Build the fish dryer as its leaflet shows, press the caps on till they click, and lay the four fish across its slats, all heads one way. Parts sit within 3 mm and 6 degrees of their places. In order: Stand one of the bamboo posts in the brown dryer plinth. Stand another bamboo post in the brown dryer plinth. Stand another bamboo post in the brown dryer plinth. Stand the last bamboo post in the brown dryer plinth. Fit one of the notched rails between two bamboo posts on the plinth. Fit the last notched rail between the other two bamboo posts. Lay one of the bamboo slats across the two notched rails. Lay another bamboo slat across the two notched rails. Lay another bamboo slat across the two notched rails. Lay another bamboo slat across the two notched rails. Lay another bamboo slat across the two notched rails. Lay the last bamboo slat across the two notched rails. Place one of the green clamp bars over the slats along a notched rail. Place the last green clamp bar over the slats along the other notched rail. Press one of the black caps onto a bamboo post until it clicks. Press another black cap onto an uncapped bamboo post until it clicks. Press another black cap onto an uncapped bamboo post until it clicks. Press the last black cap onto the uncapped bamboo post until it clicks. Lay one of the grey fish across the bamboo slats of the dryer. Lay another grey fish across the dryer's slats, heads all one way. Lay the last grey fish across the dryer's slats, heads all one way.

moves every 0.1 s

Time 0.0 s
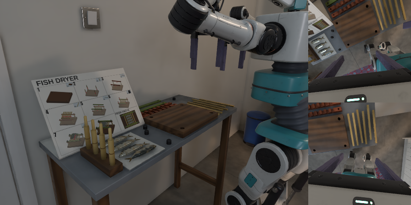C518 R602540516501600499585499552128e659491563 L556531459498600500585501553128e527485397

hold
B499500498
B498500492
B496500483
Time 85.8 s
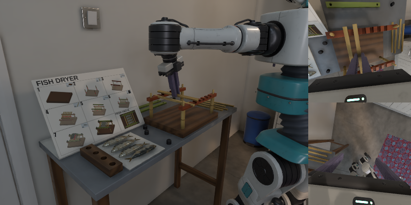C518 R686540531500600499584499446128e756494509 L529567480518596521563473573014e511501394

L500504499
L500503499
L499502499
L498501498499500501500
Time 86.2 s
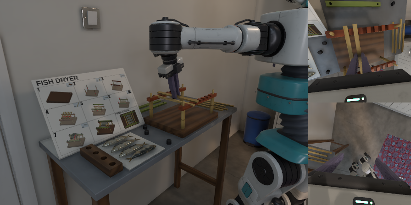C518 R686540531500600499584499446128e756494509 L529569480518596522563472572014e512501393

L499503499494500506500
L501505501489500511500
L501507502486500513500
L500508501486500513500
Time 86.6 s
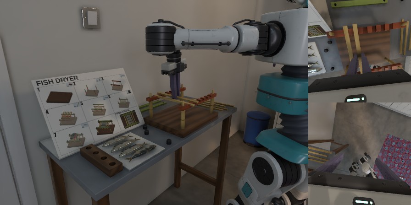C518 R686540531500600499584499445128e756494509 L529570480505600508566491575014e508502404

L500504501492500508500
L501500501497500503500
L500500500500500501500
hold
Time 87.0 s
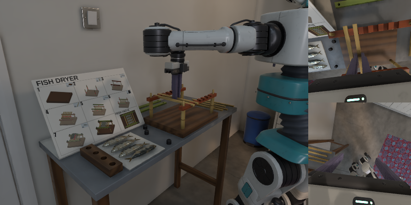C518 R686540531500600499584499446128e756494509 L529570480498600500566502575014e506503412

hold
hold
L500500500500500500515
L500500500500500500511
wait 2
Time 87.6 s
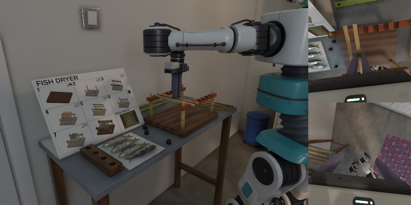C518 R686540531500600499584499446128e756494509 L529570480498600500566501575020e506503412

hold
hold
hold
hold
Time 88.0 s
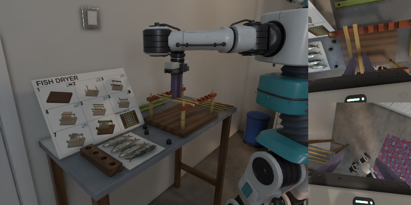C518 R686540531500600499584499445128e756494509 L529570480498600500566501575025e506503412

L501489501
L505481505
L517491518
L528507531e497502544
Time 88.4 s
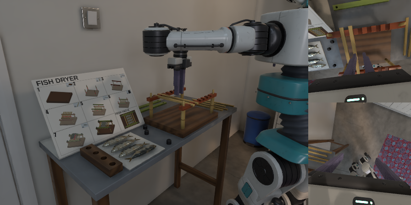C518 R686539531500600499584499445128e756494509 L534567486498600500566501575025e506503417

L531516536e501502552
L530518536500499500500e504505549
L529520536
L530522537
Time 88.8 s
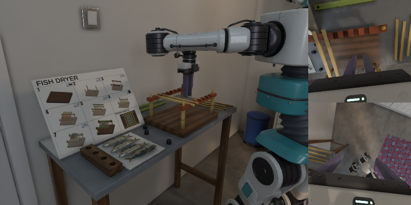C518 R686540531500600499584499445128e756495509 L547575502498600499565502576025e507506439

L530523538
L530522537
L530520536
L530519536501499500500
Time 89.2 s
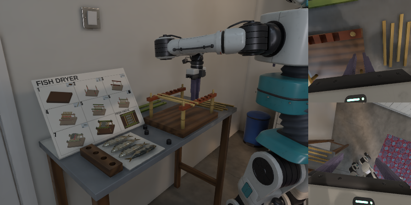C518 R686540531500600499584499445128e756494509 L560584518498600499565502576025e515511460

L529519537
L528519538
L528518538e531509533
L527517537e533507531
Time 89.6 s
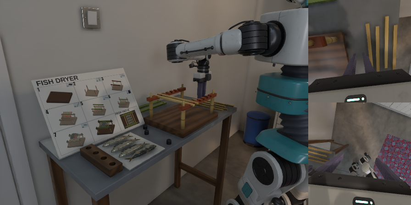C518 R686539531500600499584499446128e756494509 L573592535498600499564502577025e528516476

L522515530e528507523
L515514520e520508514
L507508510e510504507
hold
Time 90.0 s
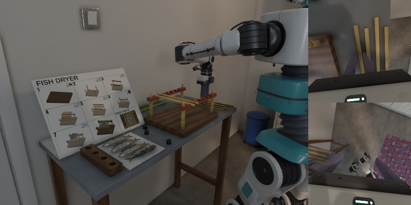C518 R686540531500600499584499446128e756494509 L578597543498600499564502577025e538519484

hold
hold
L502505500500499499500
L504510499
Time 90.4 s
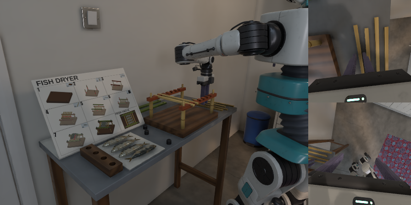C518 R686540531500600499584499445128e756494509 L579599542498600499564501577025e538519484

L503513499500499500500
L501512500
L500508500
hold
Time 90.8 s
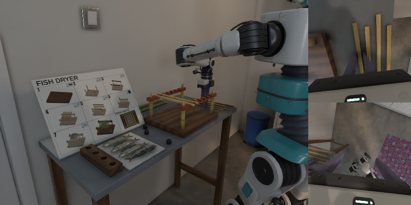C518 R686540531500600499584499445128e756494509 L579603542498600499563502577025e539521484

hold
L500500500500500500475
hold
hold
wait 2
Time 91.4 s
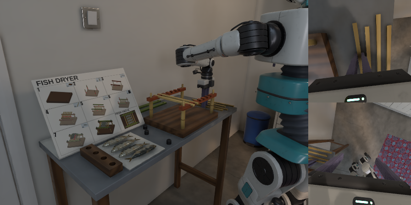C518 R686540531500600499584499445128e756494509 L579603542498600500563501577014e539521484

hold
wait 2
L500485501
L499469501
L499457499
